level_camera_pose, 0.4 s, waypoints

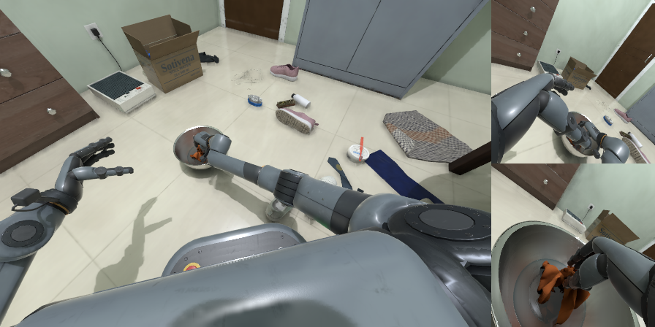R -229 653 534, -25 94 22, -66 -33 67, 31, tips 16 25 127, 26 71 129, 6 75 129, -15 76 127. L -349 359 263, 64 35 69, 71 9 -70, 96, tips 17 13 122, 29 -106 123, 6 -107 125, -18 -107 121. Camera 748, 0 83 56, 100 0 0
R443663384475594522434467567031t500500500i500500500m500500500r500500500 L413590316564535569571509430096t500500500i500500500m500500500r500500500

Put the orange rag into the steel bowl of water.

R443663384475594522434467567096t501461495i504535495m500532496r497531494
